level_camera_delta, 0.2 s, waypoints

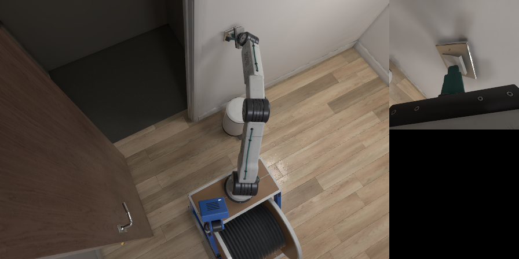R 241 1254 1087, -23 64 73, -19 -77 61, 0. Camera 2413, 0 93 36, 100 -1 0

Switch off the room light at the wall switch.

R495500509
